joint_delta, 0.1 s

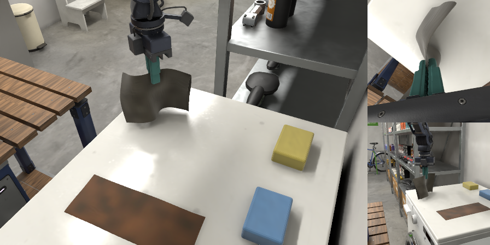R joints -26 16 12 125 -5 39 -17, 577 241 973, 0 0 -100, 85 -53 0, 2. Camera 932 -262 1373, -36 65 -67, 88 47 -2

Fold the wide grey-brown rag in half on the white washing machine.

R531515510488533511453498
